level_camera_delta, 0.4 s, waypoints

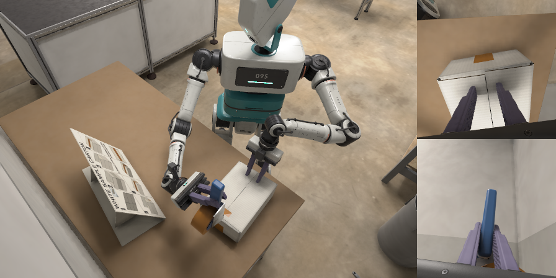R 49 720 358, 61 -60 -52, -63 3 -78, 22. L 210 954 580, -16 96 -21, 78 0 -63, 40. Base. Camera 1853, 2 78 63, 100 -3 0

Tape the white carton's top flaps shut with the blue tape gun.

R540513548479499507478 L500507499 B500500501
